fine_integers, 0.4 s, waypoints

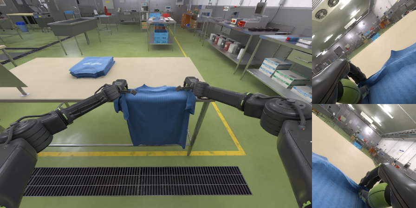R 769 -198 828, 51 0 -86, 86 0 51, 0, tips 16 46 121, 23 59 126, 4 57 125, -13 52 122, -28 54 110. L 739 192 827, 50 0 -86, -86 0 -50, 0, tips 17 -46 121, 19 -62 126, 5 -57 125, -12 -53 122, -28 -56 109. Base. Head 0 40. Camera 108 0 1252, 76 0 -65, 0 -100 0
76900,-19841,82806,19199,19264,5226,0,1639,4631,12132,2272,5892,12609,390,5724,12482,-1252,5185,12173,-2798,5382,10951,73875,19215,82667,-19221,19229,-5176,0,1732,-4632,12135,1944,-6207,12576,468,-5712,12475,-1228,-5345,12175,-2800,-5569,10936,0,0,0,-13,6983

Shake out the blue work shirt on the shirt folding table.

76775,-19826,82882,19200,19255,5227,25,1917,6815,10955,2002,4010,11839,415,5016,12165,-1254,5326,12175,-2789,5431,10953,73751,19228,82776,-19220,19230,-5175,0,1887,-6789,11006,2027,-4367,11885,441,-5114,12195,-1229,-5431,12174,-2789,-5666,10939,1022,0,0,-13,6978
